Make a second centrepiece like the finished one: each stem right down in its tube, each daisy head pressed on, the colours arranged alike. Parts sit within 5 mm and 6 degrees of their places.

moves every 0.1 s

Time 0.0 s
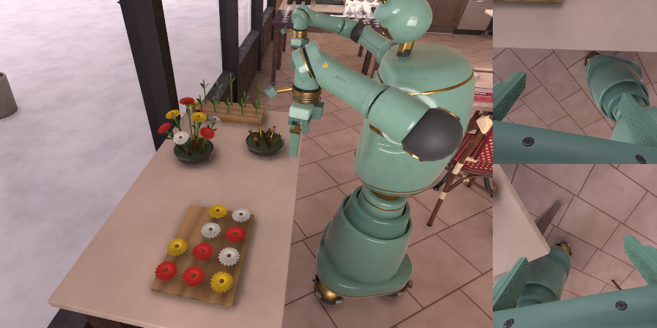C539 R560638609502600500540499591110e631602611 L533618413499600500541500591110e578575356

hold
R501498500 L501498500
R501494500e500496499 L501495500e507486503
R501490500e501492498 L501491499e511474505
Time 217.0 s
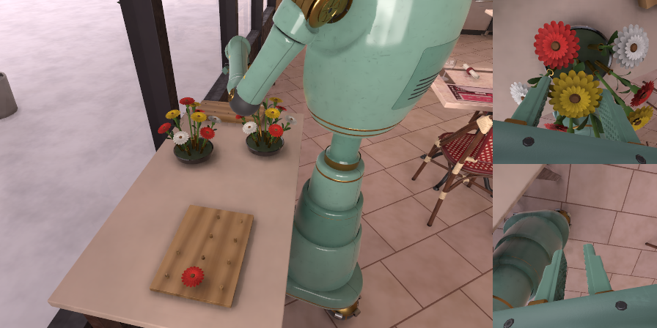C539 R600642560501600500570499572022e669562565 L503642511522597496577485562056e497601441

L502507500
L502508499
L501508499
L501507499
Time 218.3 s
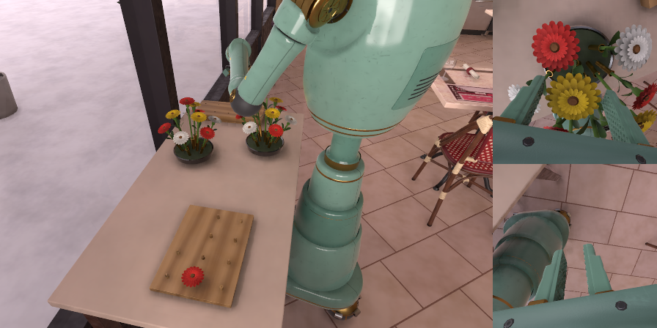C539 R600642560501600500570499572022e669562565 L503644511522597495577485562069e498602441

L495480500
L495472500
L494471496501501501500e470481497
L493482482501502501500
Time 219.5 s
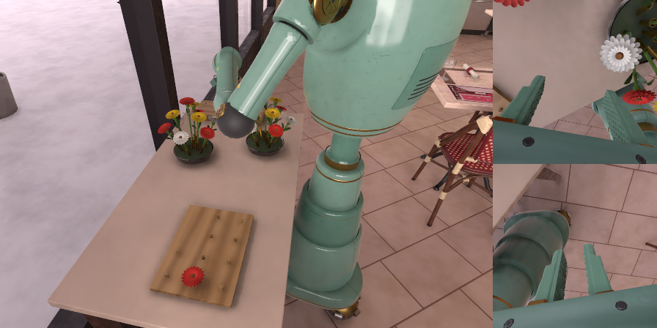C539 R600642560501600499570499572022e669562565 L492641470516599497583488554069e493594400

L490516445500504503500e523485450
L489515445500503502500e524483453
L487514445500503502500e526481457
L485513444500504503500e527479461
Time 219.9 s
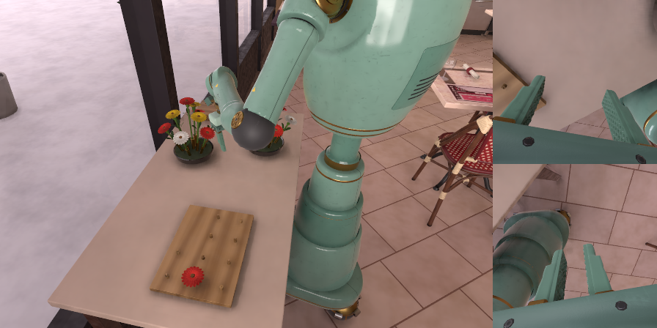C539 R600642560501600499570499572022e669562565 L487647447513599497586490550069e503587380

L485512444500504503500e528479465
L485512444501503503500e535486472
L486513444501503502500e537490479
L486514444500503502500e533490483
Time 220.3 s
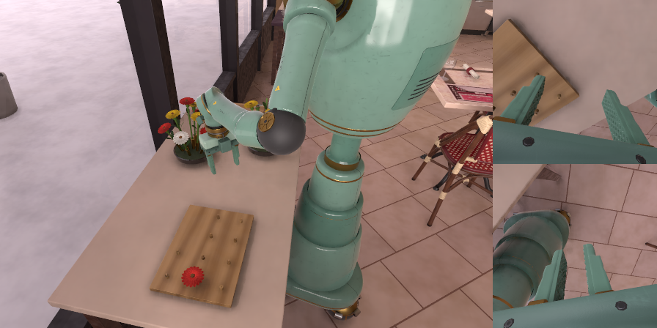C539 R600642560501600500570499572022e669562565 L481652424510600498589492545069e517580367

L486515444500503503500
L486516445500503503500
L487516446500503502500
L488515446501503502500
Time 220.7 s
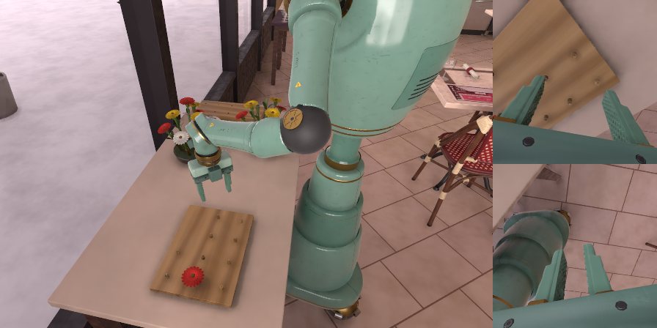C539 R600642560501600500570499572022e669562565 L475658401507600499591495541069e526575363

L488514445501504503500e515499498
L489513447500504503500e515505502
L490513449500503503500e508506503
L490515450501503502500e501504502
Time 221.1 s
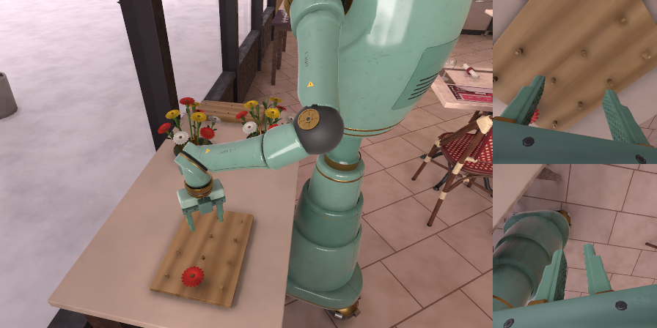C539 R600642560501600500570499572022e669562565 L470664378503600499593497535069e530576362

L489516447501503502500
L487517448501503502500
L487518452500502502500
L491519466500501502500
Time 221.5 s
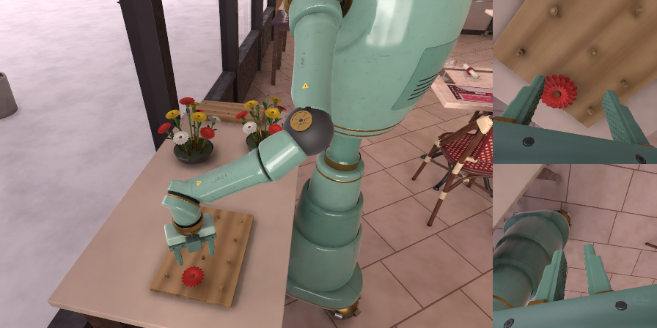C539 R600642560501600500570499572022e669562565 L465670356501600501595499531069e525578364

L496517480
L499511493
L500505499
hold
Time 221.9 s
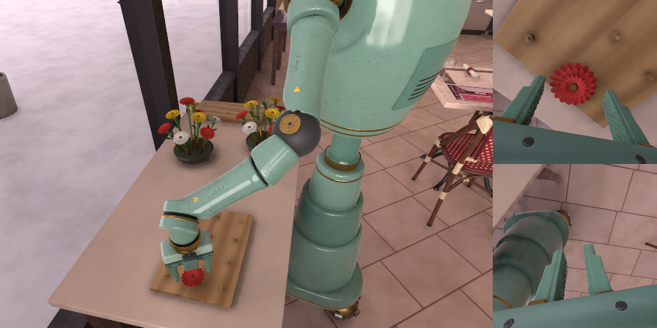C539 R600642560501600500570499572022e669562565 L464675351499600501595500531069e522581367

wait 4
L500500501
hold
hold
hold
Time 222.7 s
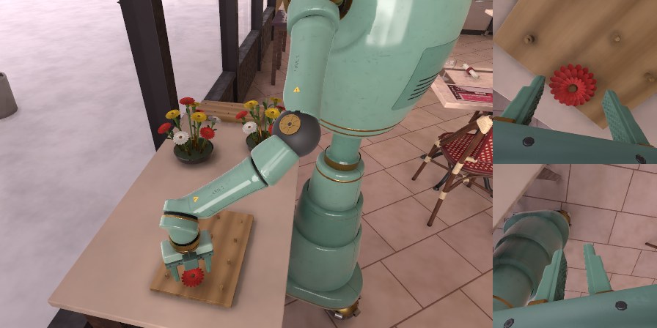C539 R600642560501600500570499572022e669562565 L464675351499600501595500531069e522581367

L500506500
L500511500500500500497
L500514499500500500507
L499514498
